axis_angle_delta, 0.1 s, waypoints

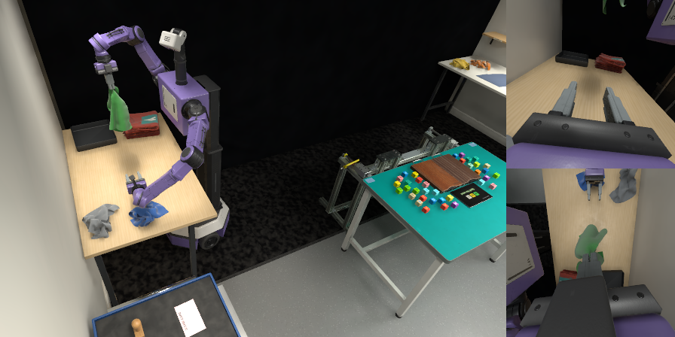R 424 -16 1357, -1 25 -97, 100 6 0, 2. L 459 222 948, -12 -99 -9, -99 12 0, 50. Base. Camera 761 1651 2219, -47 -60 -65, -83 56 8

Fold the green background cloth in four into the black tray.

right position: -0.1 0.1 0.0; rotation: -0.57 0.67 0.48 0.2; gripper: 0.3
left position: 0.0 0.0 0.0; rotation: -0.74 -0.57 0.36 0.3
base: 0.0 0.0 0.0
